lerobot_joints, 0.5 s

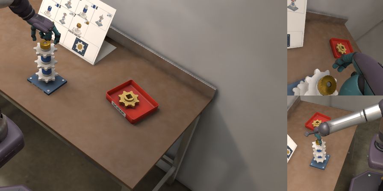R joints -63 24 -41 97 -24 61 92, 506 138 257, 0 0 -100, 56 -83 0, 71, tips 15 4 124, 24 90 126, 6 90 126, -10 40 66, -22 39 60. Torso joints 691. Camera -409 -765 1320, 63 28 -73, 54 -83 15
{"j1.pos": -63.4, "j2.pos": 23.8, "j3.pos": -41.4, "j4.pos": 96.6, "j5.pos": -24.2, "j6.pos": 61.2, "j7.pos": 92.4, "grip.pos": 74, "thumb_x.pos": 14.6, "thumb_y.pos": 3.9, "thumb_z.pos": 124.2, "index_x.pos": 23.8, "index_y.pos": 90.3, "index_z.pos": 125.7, "middle_x.pos": 6.5, "middle_y.pos": 90.2, "middle_z.pos": 125.6, "ring_x.pos": -9.7, "ring_y.pos": 39.9, "ring_z.pos": 65.9, "little_x.pos": -21.6, "little_y.pos": 38.7, "little_z.pos": 60.0, "t1.pos": 691.1}

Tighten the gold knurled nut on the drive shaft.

{"j1.pos": -67.4, "j2.pos": 14.7, "j3.pos": -40.8, "j4.pos": 95.6, "j5.pos": -28.9, "j6.pos": 66.1, "j7.pos": 86.1, "grip.pos": 95, "thumb_x.pos": 14.6, "thumb_y.pos": -5.7, "thumb_z.pos": 125.2, "index_x.pos": 23.8, "index_y.pos": 100.6, "index_z.pos": 125.7, "middle_x.pos": 6.5, "middle_y.pos": 99.4, "middle_z.pos": 125.6, "ring_x.pos": -9.7, "ring_y.pos": 39.9, "ring_z.pos": 66.0, "little_x.pos": -21.4, "little_y.pos": 38.8, "little_z.pos": 60.0, "t1.pos": 691.0}
